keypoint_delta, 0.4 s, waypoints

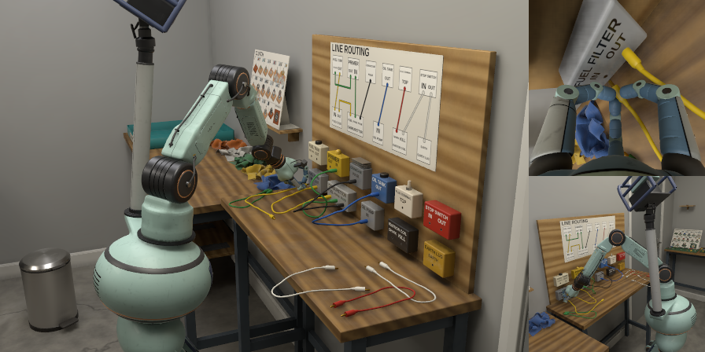R 134 671 2046, 61 70 37, -61 71 -36, 8, tips 0 -10 132, 12 7 134, -11 3 134. Base. Camera 714, -1 29 96, 100 2 0

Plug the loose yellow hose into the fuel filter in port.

R503500500494505498504494503t500500500i497499498m505500498 B500500500
